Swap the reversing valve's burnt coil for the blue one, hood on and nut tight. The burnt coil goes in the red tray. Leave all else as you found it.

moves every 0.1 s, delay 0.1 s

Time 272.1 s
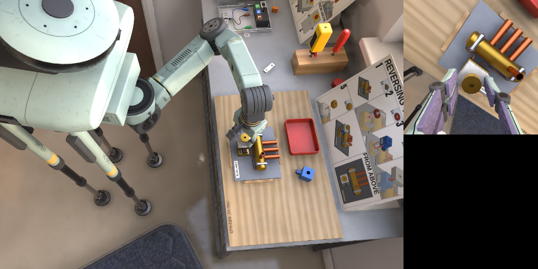C566 R533735352501600501562500421042e511709432

R500500500500532500500
R500500500500531500500
R500500500501531500500
R500500500501525500500
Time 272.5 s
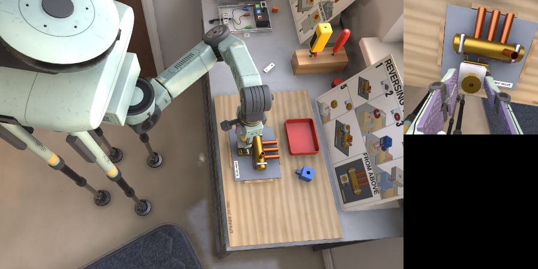C566 R533735352502600501520501402042e514715430

R500500500
R500500500500503500500
hold
hold
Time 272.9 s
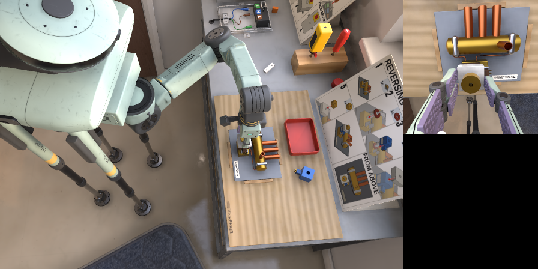C566 R533735352502600501503501400042e515716430

hold
R499500500
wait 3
R500500500500500500460
R500500500500500500460
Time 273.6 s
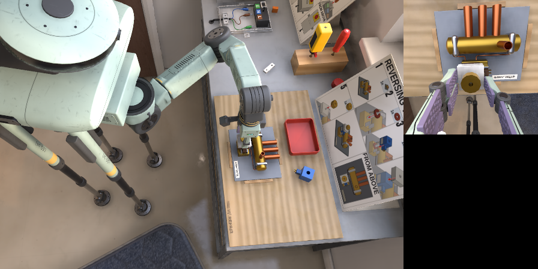C566 R533735352502600501503501400042e515716430

R500500500500500500460
hold
hold
hold
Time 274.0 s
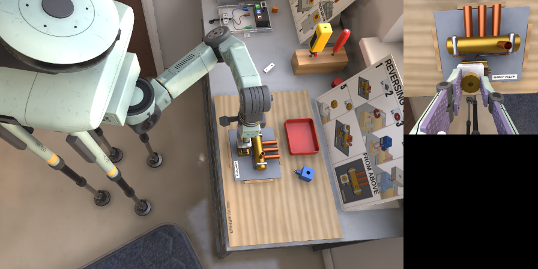C566 R533735352502600501503501400028e515716430

hold
hold
hold
hold
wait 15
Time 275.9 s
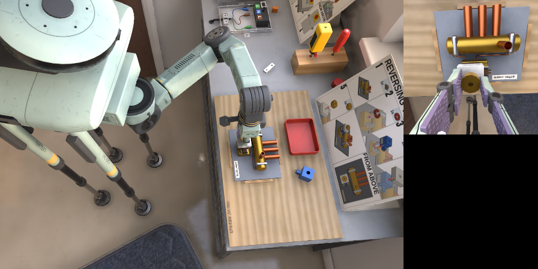C566 R533735352502600501503501400027e515716430

hold
R500500500500492500500
R500500500500477500500
R501500500500465500500
R501500500500459500500
